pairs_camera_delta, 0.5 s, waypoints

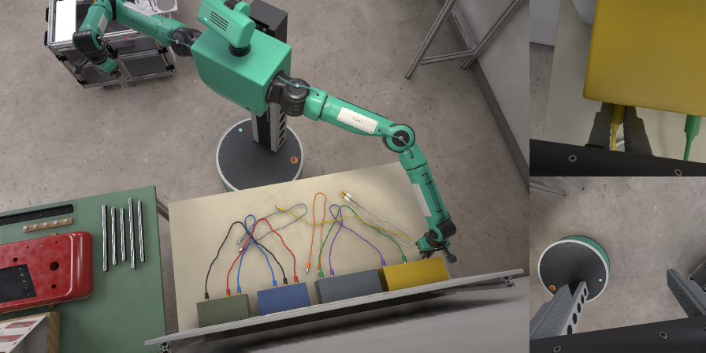R -610 -396 1412, 3 35 94, -85 -49 21, 110. L 660 320 1438, 7 61 79, -99 16 -4, 14. Base. Camera 1546, -3 -35 -94

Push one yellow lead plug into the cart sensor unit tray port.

R: position x=+1 y=+2 z=-1 | L: position x=+0 y=+0 z=+0 rotation rx=-1.1 ry=+0.3 rz=-0.2 grip=+12 | base forward=+0 left=+0 turn_left=-0.1
